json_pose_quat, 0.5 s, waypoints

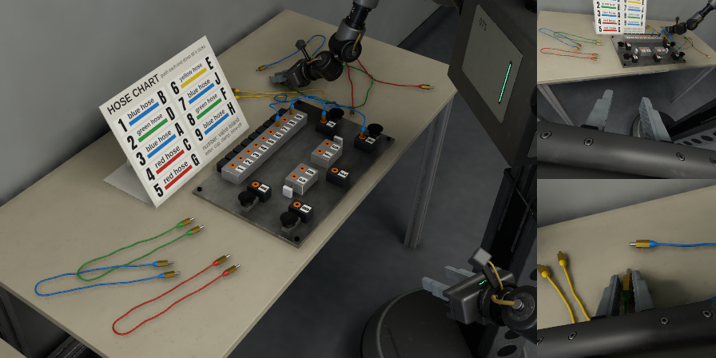R 452 -692 17, 65 -57 -50, -66 -75 0, 18. L 385 436 329, 30 -81 -50, -94 -34 0, 40. Base. Camera 825 1119 1232, -14 -73 -67, -98 18 1
{"right": {"position": [0.452, -0.692, 0.017], "rotation": [0.176, 0.810, -0.309, 0.467], "gripper": 0.018}, "left": {"position": [0.385, 0.436, 0.329], "rotation": [0.286, 0.708, -0.498, 0.410], "gripper": 0.040}, "base": [0.000, 0.000, 0.000]}

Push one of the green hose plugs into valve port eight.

{"right": {"position": [0.451, -0.689, 0.013], "rotation": [0.176, 0.809, -0.307, 0.470], "gripper": 0.000}}
